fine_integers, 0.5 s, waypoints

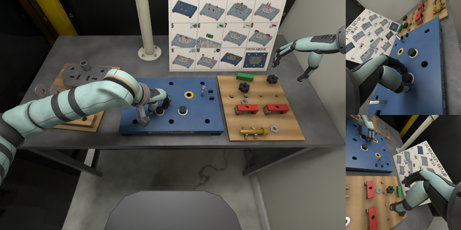R 481 -316 194, 0 0 -100, 76 65 -1, 60, tips 13 3 104, 18 76 105, 3 76 105. L 442 44 54, 0 0 -100, -72 70 0, 35, tips 13 -16 105, 20 -63 105, 5 -63 105. Base. Head 0 50. Camera 157 -1 509, 50 0 -87, 0 -100 0
48096,-31552,19361,-13210,-28488,86,6024,1260,298,10419,1750,7555,10511,345,7610,10519,44222,4413,5368,12189,-28942,-62,3484,1264,-1570,10457,1987,-6294,10537,513,-6334,10520,0,0,0,16,8714

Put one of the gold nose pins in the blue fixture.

48115,-31565,19347,-13211,-28490,98,6006,1285,311,10405,1746,7604,10502,299,7600,10521,44183,4729,6984,12187,-28939,-55,3701,1268,-1429,10457,2048,-6412,10535,517,-6462,10517,0,6,0,13,8715
